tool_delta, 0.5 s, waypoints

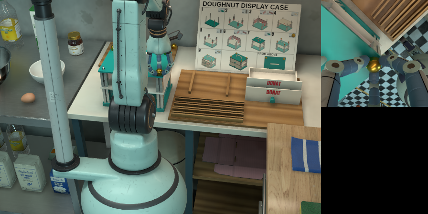R -34 905 1379, 0 100 -1, 4 -1 -100, 19, tips 0 -18 146, 15 8 146, -16 9 146. Base. Camera 1088, -2 61 79, 100 3 0

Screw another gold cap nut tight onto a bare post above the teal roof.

R500500499500500500518t500490500i510506501m491505501 B500500500
